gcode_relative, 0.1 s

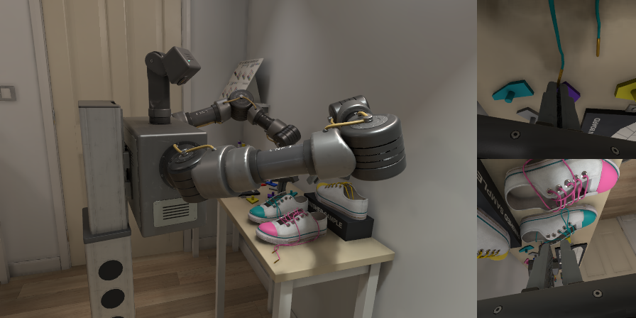R 486 -196 214, 1 59 -81, -100 2 1, 12. L 599 125 45, 11 31 -95, -94 35 1, 2. Base. Camera -154 -898 507, 45 86 -25, 89 -46 4

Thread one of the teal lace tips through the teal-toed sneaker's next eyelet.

T2 G91 G1 X-1.7 Y-5.4 Z-7.4 A-1.7 B0.3 C0.0 S0.4
